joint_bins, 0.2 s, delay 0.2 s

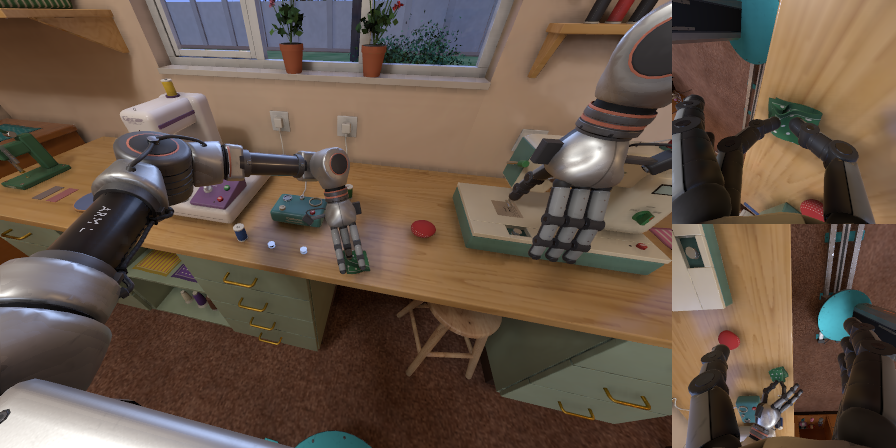R joints 108 51 -83 100 -75 108 53, 477 -262 456, 0 0 -100, -100 0 0, 126, tips 0 -75 145, 23 74 146, 0 74 147, -23 74 147. L joints 95 24 -112 76 -52 76 58, 525 55 239, -38 -28 -88, 87 22 -44, 9, tips 0 15 144, 23 -91 139, 0 -12 145, -23 -90 139. Torso joints 555. Base. Camera 131 15 712, 72 14 -68, 18 -98 0

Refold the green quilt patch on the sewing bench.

128 128 128 128 128 128 128 255 128 128 128 128 128 128 128 128 128 128 128 128 128 128 128 130 128 127 130 59 128 128 128 128 128 128 128 128 128 128 127 127 128 128 128 128
